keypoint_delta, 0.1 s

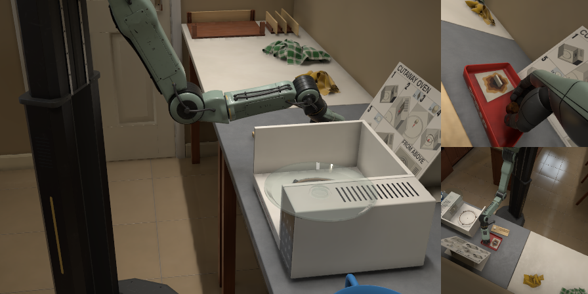R 327 840 1644, 1 100 0, 78 -1 63, 36, tips 20 28 149, 28 84 150, 5 84 150, -16 81 146. Base. Camera 821, 0 45 89, 100 0 0

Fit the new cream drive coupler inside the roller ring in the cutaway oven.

R500500500497500497504500503t500499500i500501500m500501500r500504500 B500500500
